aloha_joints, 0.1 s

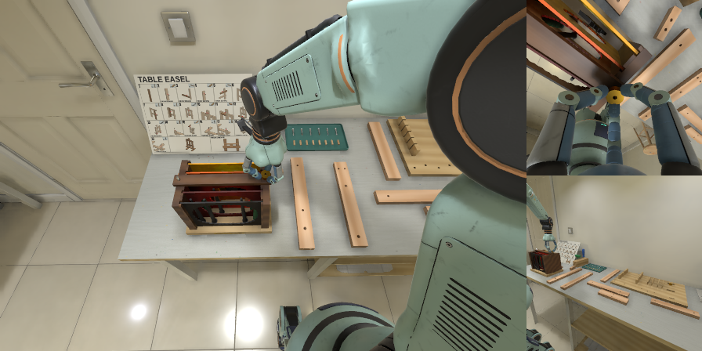R joints -31 15 111 -4 49 110, 375 222 235, 0 0 -100, 23 -97 0, 21, tips 0 -19 147, 18 9 146, -15 9 146. Torso joints 302. Base. Camera 40 214 742, 54 2 -84, 5 -100 0
[-0.534, 0.269, 1.941, -0.066, 0.848, 1.914, 0.15, 0.000, -0.019, 0.147, 0.018, 0.009, 0.146, -0.015, 0.009, 0.146, 0.302, 0.000, 0.000, 0.000]

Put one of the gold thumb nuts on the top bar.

[-0.530, 0.268, 1.940, -0.064, 0.850, 2.039, 0.04, 0.000, -0.013, 0.144, 0.010, 0.007, 0.144, -0.008, 0.004, 0.144, 0.303, 0.000, 0.000, 0.000]
